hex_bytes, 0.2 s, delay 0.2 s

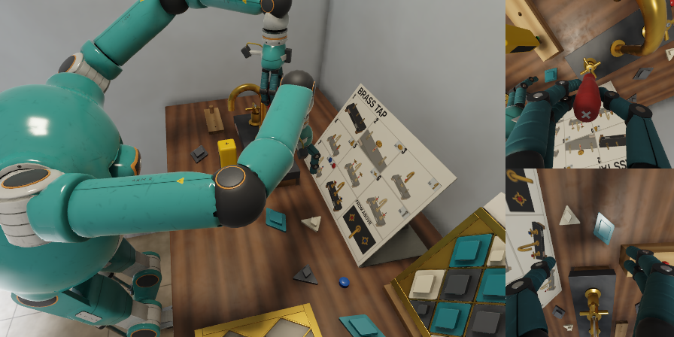R 86 541 610, 0 100 0, -97 0 -22, 104, tips 0 -61 146, 12 60 147, -12 60 147. L 46 415 773, 0 100 0, 34 0 94, 18, tips 0 17 145, 12 -19 147, -12 -15 146. Base. Camera 692, -1 65 76, 100 2 0

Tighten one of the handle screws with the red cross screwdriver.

8008008008008008002DA8008008008008008008008008008057FD823800800800FB3800800800800800800800800800800800800
